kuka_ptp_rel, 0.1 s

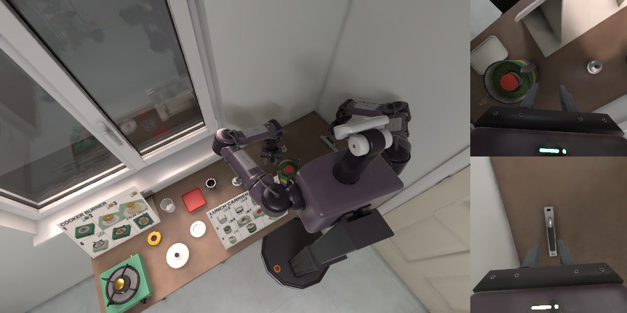R joints 78 50 -118 63 -52 9 98, 509 -428 873, 0 0 -100, -19 98 0, 35. L joints 95 21 -115 102 -70 5 142, 408 78 997, -10 5 -99, 46 89 0, 42. Torso joints 879. Base. Camera -147 378 2118, 51 -9 -85, -31 -95 -8

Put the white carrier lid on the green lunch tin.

L: PTP_REL {A1 0.71, A2 4.13, A3 -0.68, A4 1.31, A5 -0.38, A6 -0.11, A7 -2.37}
